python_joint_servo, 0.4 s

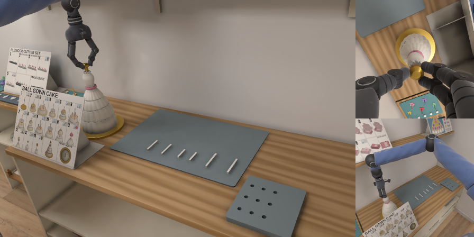R joints 103 18 -103 92 -80 11 10, 800 11 338, 0 0 -100, -90 44 0, 17, tips 0 -20 175, 15 20 177, -15 18 176. Torso joints 904. Base. Camera -150 -1113 788, 72 49 -49, 52 -85 -10
arm.servo_j([1.793, 0.307, -1.805, 1.598, -1.394, 0.200, 0.171])
arm.gripper.move(0.017)
arm.move_thumb(0.000, -0.020, 0.175)
arm.move_index(0.015, 0.020, 0.177)
arm.move_middle(-0.015, 0.018, 0.176)
torso.move(0.904)
base.move(0.000, 0.000, 0.000)

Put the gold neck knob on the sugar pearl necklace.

arm.servo_j([1.783, 0.316, -1.795, 1.607, -1.400, 0.185, 0.923])
arm.gripper.move(0.002)
arm.move_thumb(0.000, 0.004, 0.164)
arm.move_index(0.015, -0.001, 0.168)
arm.move_middle(-0.015, 0.002, 0.170)
torso.move(0.905)
